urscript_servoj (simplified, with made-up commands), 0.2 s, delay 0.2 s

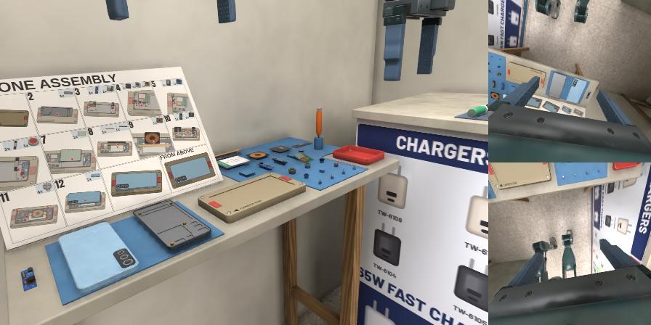R joints 104 55 -81 116 -73 105 -116, 378 -219 240, 0 0 -100, 0 -100 0, 110. L joints 110 27 -79 83 -74 111 -120, 468 123 322, 0 0 -100, 0 100 0, 110. Torso joints 380. Base. Camera 178 306 271, 71 -63 -31, -67 -74 -6
right: servoj([1.8231, 0.9570, -1.4081, 2.0272, -1.2710, 1.8336, -2.0196])
right: rq_move(0)
left: servoj([1.9222, 0.4760, -1.3824, 1.4444, -1.2859, 1.9457, -2.0886])
left: rq_move(0)
set_torso([0.380])
set_base([0.000, 0.000, 0.0000])

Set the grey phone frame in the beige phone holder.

right: servoj([1.8208, 0.9577, -1.4090, 2.0233, -1.2728, 1.8328, -2.0240])
left: servoj([1.9211, 0.4721, -1.3840, 1.4380, -1.2875, 1.9458, -2.0914])
set_base([0.068, -0.024, -0.0262])
